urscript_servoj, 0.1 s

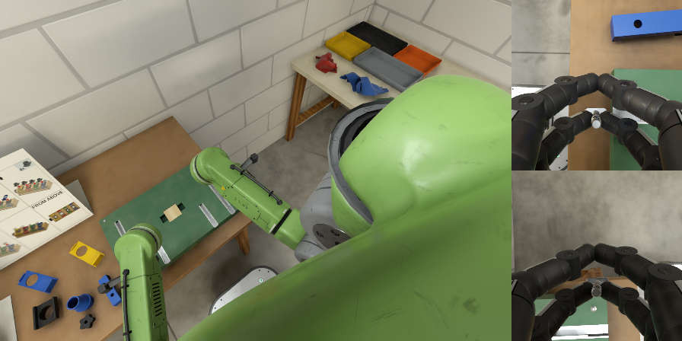R joints -14 -58 95 59 109 127 -35, 365 -236 137, 0 -44 -90, -100 0 0, 0, tips 19 -7 146, 18 4 146, -18 9 147, -18 -9 147. L joints -23 -42 55 87 101 140 -36, 323 206 77, -1 44 -90, 100 2 0, 0, tips 18 6 146, 18 -5 146, -18 -9 147, -18 9 147. Torso joints 844. Base. Camera 84 -41 814, 40 -31 -86, -61 -79 0
servoj([-0.2466, -1.0191, 1.6575, 1.0346, 1.9054, 2.2149, -0.6095]) # right
rq_move(255) # right
set_thumb([0.019, -0.007, 0.146]) # right
set_index([0.018, 0.004, 0.146]) # right
set_middle([-0.018, 0.009, 0.147]) # right
set_ring([-0.018, -0.009, 0.147]) # right
servoj([-0.3929, -0.7407, 0.9598, 1.5148, 1.7685, 2.4356, -0.6323]) # left
rq_move(255) # left
set_thumb([0.018, 0.006, 0.146]) # left
set_index([0.018, -0.005, 0.146]) # left
set_middle([-0.018, -0.009, 0.147]) # left
set_ring([-0.018, 0.009, 0.147]) # left
set_torso([0.844])
set_base([0.000, 0.000, 0.0000])

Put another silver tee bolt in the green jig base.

set_thumb([0.019, 0.001, 0.142]) # right
set_index([0.018, -0.009, 0.140]) # right
set_middle([-0.018, -0.006, 0.140]) # right
set_ring([-0.018, 0.005, 0.141]) # right
servoj([-0.3820, -0.7038, 0.9486, 1.4852, 1.7743, 2.4285, -0.6278]) # left
rq_move(254) # left
set_thumb([0.018, 0.000, 0.142]) # left
set_index([0.018, 0.006, 0.141]) # left
set_middle([-0.018, 0.006, 0.140]) # left
set_ring([-0.018, -0.006, 0.140]) # left
